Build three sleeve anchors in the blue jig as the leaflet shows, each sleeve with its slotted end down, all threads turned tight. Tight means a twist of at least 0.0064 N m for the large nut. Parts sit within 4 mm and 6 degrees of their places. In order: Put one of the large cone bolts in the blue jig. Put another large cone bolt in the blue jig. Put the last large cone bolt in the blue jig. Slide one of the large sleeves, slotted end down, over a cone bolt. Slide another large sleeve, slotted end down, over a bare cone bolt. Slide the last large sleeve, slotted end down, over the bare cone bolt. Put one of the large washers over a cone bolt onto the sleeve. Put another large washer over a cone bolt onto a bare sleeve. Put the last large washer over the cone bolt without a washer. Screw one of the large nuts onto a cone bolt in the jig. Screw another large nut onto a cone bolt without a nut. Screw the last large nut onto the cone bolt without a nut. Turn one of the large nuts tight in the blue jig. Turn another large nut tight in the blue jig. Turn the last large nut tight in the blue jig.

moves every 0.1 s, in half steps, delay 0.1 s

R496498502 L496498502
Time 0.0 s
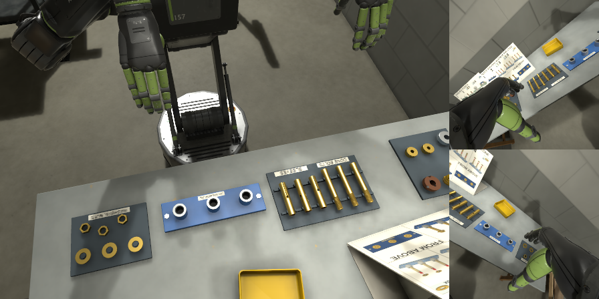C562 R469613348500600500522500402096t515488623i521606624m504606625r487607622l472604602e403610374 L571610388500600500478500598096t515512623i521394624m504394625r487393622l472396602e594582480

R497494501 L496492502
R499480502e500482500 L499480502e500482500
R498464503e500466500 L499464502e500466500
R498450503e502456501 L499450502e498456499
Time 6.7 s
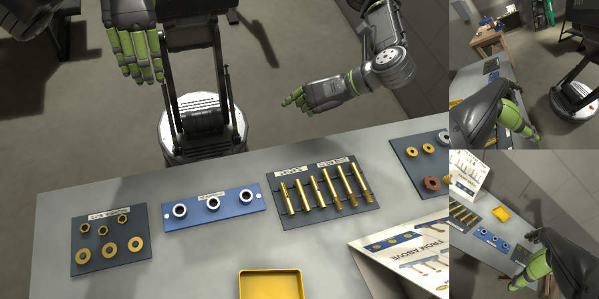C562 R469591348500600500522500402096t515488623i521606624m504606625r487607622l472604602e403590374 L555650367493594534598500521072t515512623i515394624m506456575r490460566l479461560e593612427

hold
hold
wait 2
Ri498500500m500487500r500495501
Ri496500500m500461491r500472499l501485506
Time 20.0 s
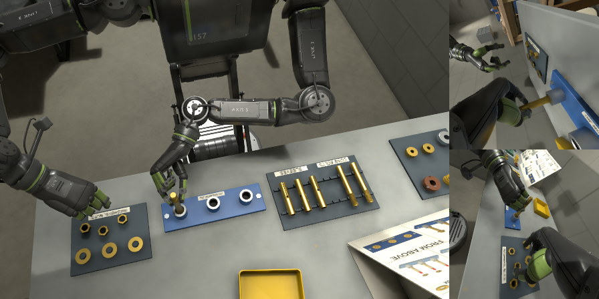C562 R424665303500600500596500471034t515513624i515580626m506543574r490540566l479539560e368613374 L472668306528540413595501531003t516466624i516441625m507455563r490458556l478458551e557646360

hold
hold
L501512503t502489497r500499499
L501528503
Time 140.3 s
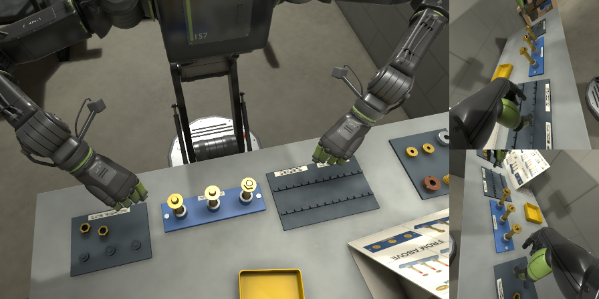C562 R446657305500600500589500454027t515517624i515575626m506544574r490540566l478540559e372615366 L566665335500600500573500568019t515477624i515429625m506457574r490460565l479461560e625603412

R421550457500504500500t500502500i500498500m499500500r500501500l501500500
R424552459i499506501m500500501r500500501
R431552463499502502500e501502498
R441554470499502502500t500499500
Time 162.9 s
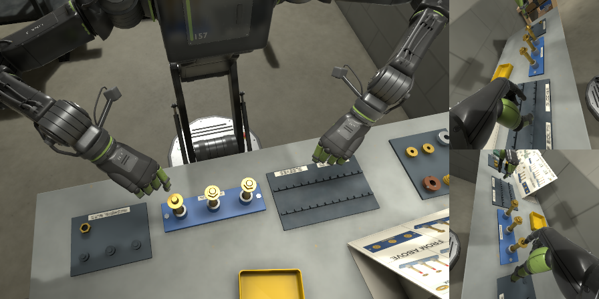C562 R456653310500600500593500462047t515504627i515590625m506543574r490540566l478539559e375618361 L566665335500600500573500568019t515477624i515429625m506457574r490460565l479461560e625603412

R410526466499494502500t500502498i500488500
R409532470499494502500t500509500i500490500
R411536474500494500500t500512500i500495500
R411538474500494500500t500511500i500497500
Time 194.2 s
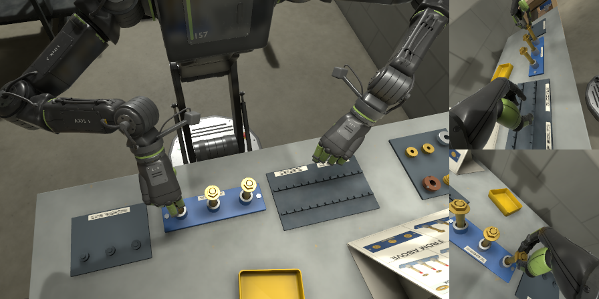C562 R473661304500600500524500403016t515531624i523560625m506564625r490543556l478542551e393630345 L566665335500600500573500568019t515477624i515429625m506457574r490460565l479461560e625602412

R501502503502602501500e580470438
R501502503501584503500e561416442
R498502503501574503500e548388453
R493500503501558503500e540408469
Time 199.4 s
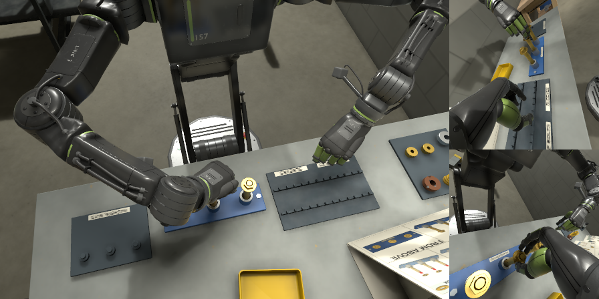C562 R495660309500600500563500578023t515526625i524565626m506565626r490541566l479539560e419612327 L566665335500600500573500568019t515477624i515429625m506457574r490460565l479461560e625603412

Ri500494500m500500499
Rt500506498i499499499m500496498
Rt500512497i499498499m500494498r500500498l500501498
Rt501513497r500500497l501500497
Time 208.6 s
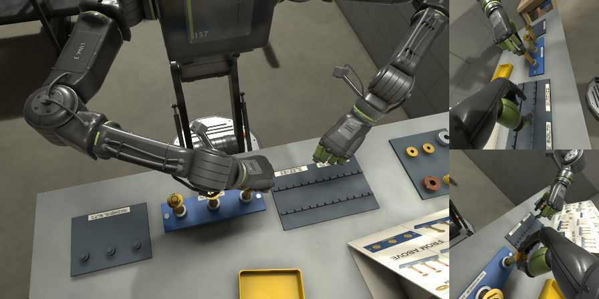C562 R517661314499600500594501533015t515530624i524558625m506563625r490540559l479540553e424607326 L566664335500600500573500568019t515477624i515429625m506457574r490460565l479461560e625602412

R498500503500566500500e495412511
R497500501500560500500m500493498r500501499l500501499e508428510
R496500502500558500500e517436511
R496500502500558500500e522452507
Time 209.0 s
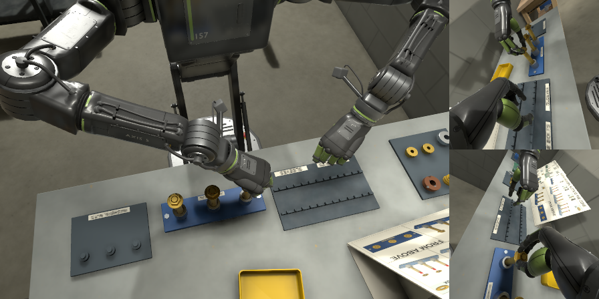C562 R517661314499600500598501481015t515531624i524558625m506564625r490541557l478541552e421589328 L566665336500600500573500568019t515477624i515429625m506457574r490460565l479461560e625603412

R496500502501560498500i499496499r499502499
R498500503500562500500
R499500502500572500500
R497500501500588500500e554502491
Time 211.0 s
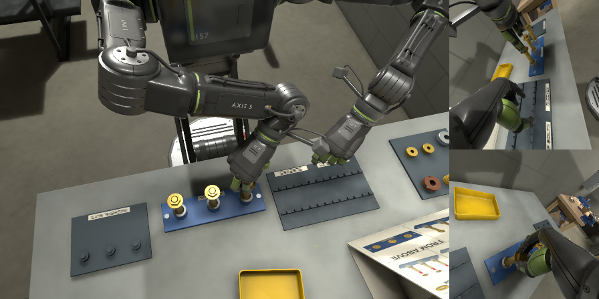C562 R517661314500600499429500429016t514530625i524558625m506564625r490543556l478542551e462588329 L566665335500600500573500568033t515486624i515419625m506456574r490460565l479461560e625603412

R497472505503508499500t501491500i500515500m500511500r500499502l500500501 L502470516
R495454504t501480500i499522500m500521500r501497503l500499504 L503450524
R481454504500492500500t500484500i500520500m500515500r500499505l500499503 L505430532
R463466502500478500500r500499503l501498505 L505416535
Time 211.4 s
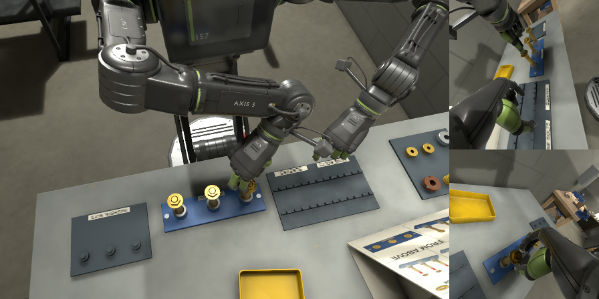C562 R516656314500600500425500434041t515519625i524573626m506577626r490541558l478541553e462586330 L567659338500600500573500568039t515491624i515416625m506456574r490460565l479461560e626602416

R450476500500470500500r500500502l501500503 L503412538
R441484499500466500500i500501500r500500502l500500502e427474497 L502418537
R439486498502464501500r500500502l500500502 L501448524
R442484497500464500500r500500502
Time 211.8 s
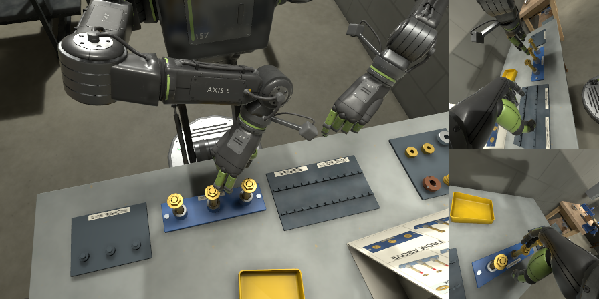C562 R507650314500600500440500420060t515509625i524584625m506584626r490541562l478540557e449581329 L568642346500600499573500569040t515491624i515416625m506456574r490460565l479461560e627600424

R442486500500466500500r500500502 L499498502
R442486500500466500500r500500502l501500501
R442486500500466500500r500500502
R442486500500464500500l501499501
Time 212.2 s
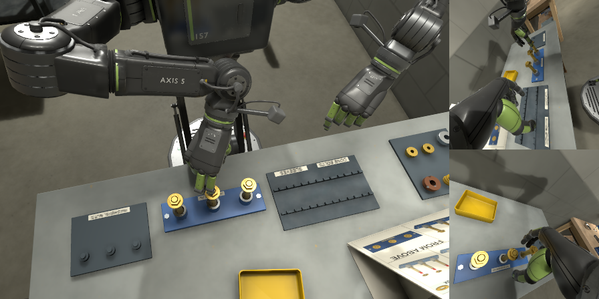C562 R495647313500600500463500407060t515509625i524584625m506584626r490541564l478540559e431578330 L568639347500600500573500568040t515491624i515416625m506456574r490460565l479461560e627599425

R442486500500464500500e409498528
R442484500500466500500
R442484500500466500500r500500501
R441484499500464500500
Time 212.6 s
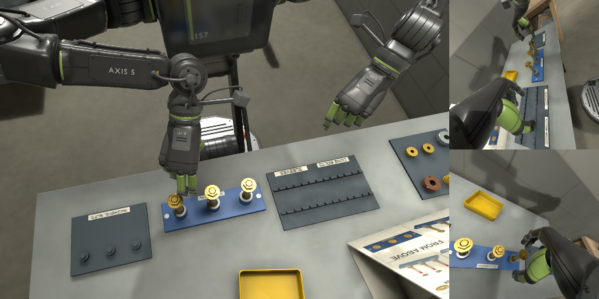C562 R483645313500600500489500401060t515509625i524584625m506584626r490541565l479539560e411578336 L568639347500600500573500568040t515491624i515416625m506456574r490460565l479461560e627599425

R441484499500464500500
R441484499500466500500
R441484499500466500500
R441486499500464500500
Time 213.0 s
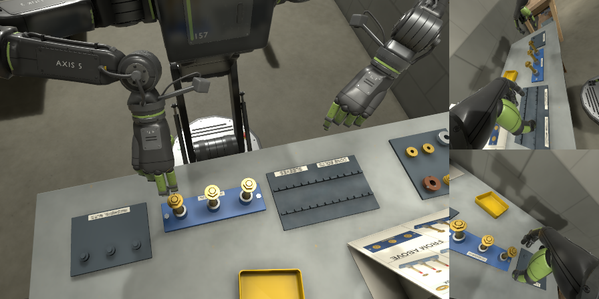C562 R470641312500600500515500401060t515509625i524584625m506584626r490541566l479539560e390583347 L568639347500600500573500568040t515491624i515416625m506456574r490460565l479461560e627599425

R442486500500464500500
R442486500500464500500
R442486500500464500500
R447488500500468500500
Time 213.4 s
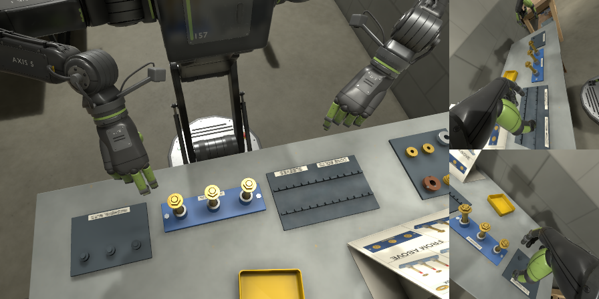C562 R458639312500600500541500409060t515509625i524584625m506584626r490541566l479539560e375592361 L568639347500600500573500568040t515491624i515416625m506456574r490460565l479461560e627599425

R467492499500480500500
hold
R501498503499498502500
hold
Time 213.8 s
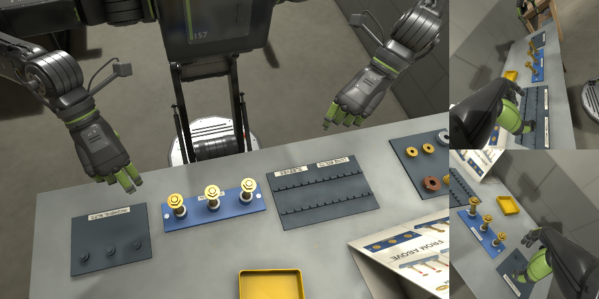C562 R450637311501600500554500416060t515509625i524584625m506584626r490541566l479539560e370597369 L568639347500600500573500568040t515491624i515416625m506456574r490460565l479461560e627599425

hold
R499496502
hold
R499498502 L499498502
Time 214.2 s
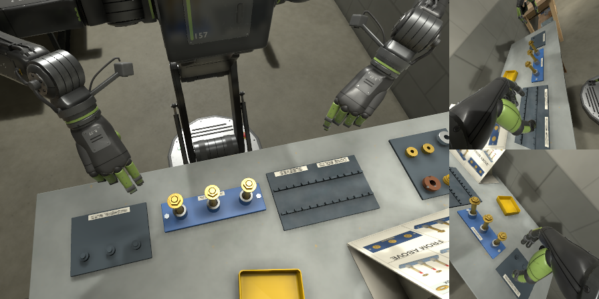C562 R451637311500600500555500416060t515509625i524584625m506584626r490541566l479539560e370597369 L568639347500600500573500568040t515491624i515416625m506456574r490460565l479461560e627599425

hold
L499498502
hold
hold
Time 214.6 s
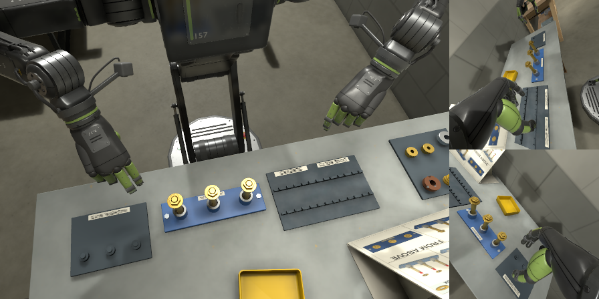C562 R451637311500600500555500416060t515509625i524584625m506584626r490541566l479539560e370597369 L568639347500600500573500568040t515491624i515416625m506456574r490460565l479461560e627599425

hold
hold
hold
hold
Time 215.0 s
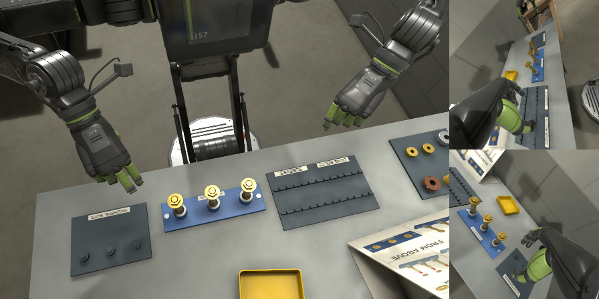C562 R451637311500600500555500416060t515509625i524584625m506584626r490541566l479539560e370597369 L568639347500600500573500568040t515491624i515416625m506456574r490460565l479461560e627599425

done
